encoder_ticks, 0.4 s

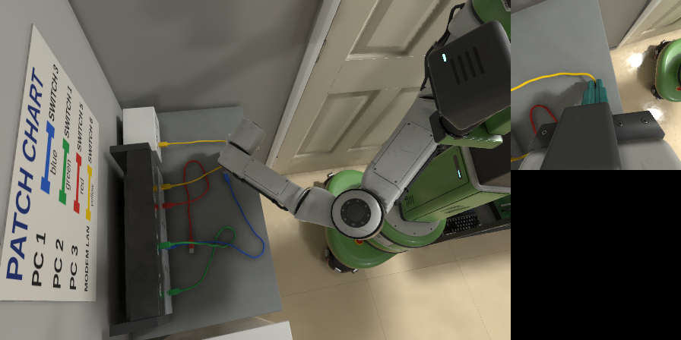R joints -64 66 112 93 -81 -56 52, 745 -19 46, 5 -38 -93, -99 -13 0, 3. Torso joints 540. Base. Camera 779 457 919, -9 -41 -91, -99 -4 12
1322,2795,3322,3111,1124,1405,2637,3,540,0,0,2048

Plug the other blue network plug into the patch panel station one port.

1372,2762,3324,3045,1124,1418,2680,26,540,0,0,2048
